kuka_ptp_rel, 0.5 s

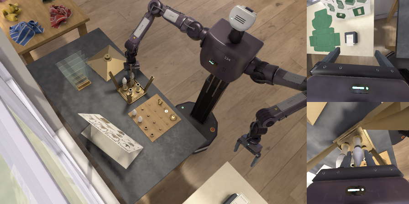R joints 51 92 -91 92 -43 8 39, 333 -511 145, 12 15 -98, -79 61 0, 40. L joints -3 120 -6 126 -54 -7 110, 450 423 398, 41 22 -88, -27 -90 -35, 110. Torso joints 944. Base. Camera 1126 221 1725, -40 -26 -88, -64 77 7

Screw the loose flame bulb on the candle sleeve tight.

R: PTP_REL {A1 0.65, A2 -4.51, A3 2.99, A4 -6.20, A5 -9.98, A6 3.05, A7 -35.61}
R: GRIP(28.2)
L: PTP_REL {A1 0.37, A2 -0.02, A3 -0.28, A4 0.19, A5 -0.03, A6 -0.04, A7 0.01}
